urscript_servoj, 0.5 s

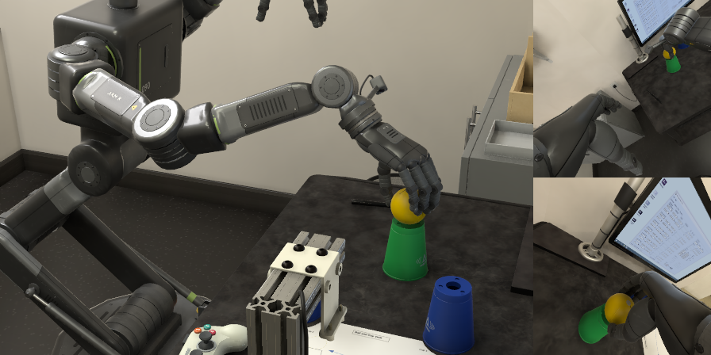R joints 90 30 -55 53 -139 69 -149, 752 -335 129, 17 -5 -98, 95 -25 18, 56, tips 15 10 124, 21 81 126, 4 81 126, -12 74 122, -27 76 109. L joints 138 10 -84 88 94 -97 79, 435 -47 329, 0 0 -100, -100 0 0, 96, tips 15 12 123, 21 -106 124, 4 -106 125, -13 -107 122, -28 -104 102. Torso joints 217. Camera 991 -1503 767, -35 82 -45, 93 38 -2
servoj([1.5623, 0.5298, -0.9585, 0.9233, -2.4236, 1.2079, -2.6055]) # right
rq_move(107) # right
set_thumb([0.015, 0.010, 0.124]) # right
set_index([0.021, 0.081, 0.126]) # right
set_middle([0.004, 0.081, 0.126]) # right
set_ring([-0.012, 0.074, 0.122]) # right
set_little([-0.027, 0.076, 0.109]) # right
servoj([2.4016, 0.1730, -1.4626, 1.5376, 1.6347, -1.6931, 1.3728]) # left
rq_move(0) # left
set_thumb([0.015, 0.012, 0.123]) # left
set_index([0.021, -0.106, 0.124]) # left
set_middle([0.004, -0.106, 0.125]) # left
set_ring([-0.013, -0.107, 0.122]) # left
set_little([-0.028, -0.104, 0.102]) # left
set_torso([0.217])

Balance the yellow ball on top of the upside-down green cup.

servoj([1.5617, 0.5302, -0.9585, 0.9243, -2.4236, 1.2082, -2.6050]) # right
rq_move(67) # right
set_thumb([0.015, 0.002, 0.124]) # right
set_index([0.021, 0.090, 0.126]) # right
set_middle([0.004, 0.091, 0.126]) # right
set_ring([-0.012, 0.088, 0.122]) # right
set_little([-0.027, 0.089, 0.109]) # right
